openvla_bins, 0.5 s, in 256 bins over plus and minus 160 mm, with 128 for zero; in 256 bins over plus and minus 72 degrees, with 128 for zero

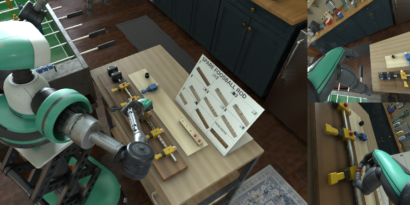R -43 61 1325, 27 61 74, 17 -79 58, 1, tips 19 34 105, 19 56 107, 6 45 62, -10 43 56, -22 42 51. L -253 -431 1171, 1 64 77, -60 62 -51, 96, tips 15 12 123, 21 -106 124, 4 -106 125, -13 -107 122, -28 -104 102. Base. Camera 1890, 0 -64 -77

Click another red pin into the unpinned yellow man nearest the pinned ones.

128 125 125 128 128 128 0 128 128 128 128 128 128 128 128 128 128 128 128 128 128 128 128 128 128 128 128 128 255 128 128 128 128 128 128 128 128 128 128 128 128 128 128 128 128 128 128
